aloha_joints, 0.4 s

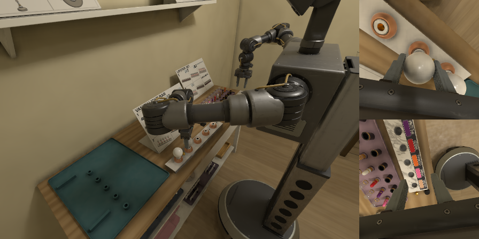R joints 115 68 -121 130 -78 2 62, 374 -421 181, 0 0 -100, -100 4 0, 45. L joints 83 34 -100 115 -80 -11 11, 443 221 85, 0 0 -100, -34 94 0, 51. Torso joints 774. Base. Camera 65 755 722, 50 -63 -59, -81 -58 -7
[1.452, 0.594, -1.743, 2.012, -1.391, -0.189, 0.190, 0.46, 2.000, 1.185, -2.113, 2.271, -1.358, 0.027, 1.086, 0.41, 0.774, 0.000, 0.000, 0.000]

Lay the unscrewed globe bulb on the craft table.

[1.506, 0.591, -1.781, 2.037, -1.373, -0.157, 0.217, 0.43, 1.994, 1.185, -2.105, 2.272, -1.362, 0.027, 1.087, 0.41, 0.774, 0.000, 0.000, 0.000]
